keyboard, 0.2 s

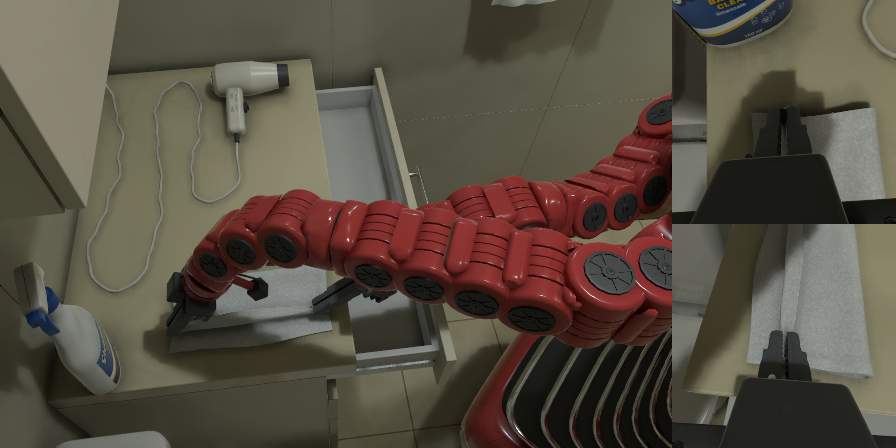R -26 831 426, -72 68 -12, -17 0 99, 3. L -260 834 389, -49 87 -8, -16 0 99, 5. Camera 992, 0 82 58, 100 0 0

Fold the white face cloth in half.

R> z23 L> z21
